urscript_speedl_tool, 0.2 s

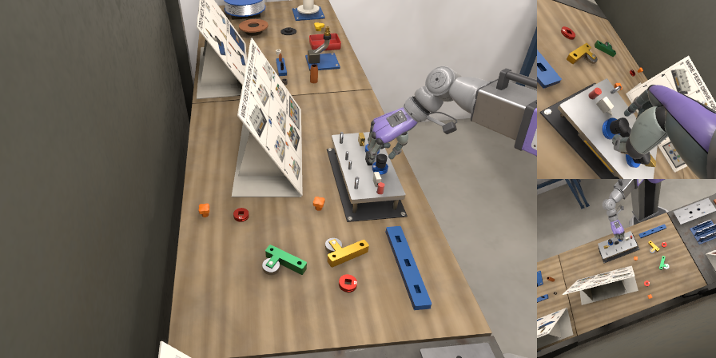R 256 719 875, -7 98 16, -97 -3 -26, 21, tips 15 20 122, 16 75 123, 6 36 86, -8 31 78, -18 32 70. Base. Camera 834, -3 67 75, 100 5 0

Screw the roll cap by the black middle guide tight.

speedl(in_tool([-0.002, 0.002, 0.004, 0.07, 0.29, 0.28]), a=5)
rq_move(199)
set_thumb([0.000, 0.000, 0.000])
set_index([0.000, 0.000, 0.000])
set_middle([0.000, 0.000, 0.000])
set_ring([0.000, 0.000, 0.000])
set_little([0.000, 0.000, 0.000])
set_base([0.000, 0.000, 0.00])
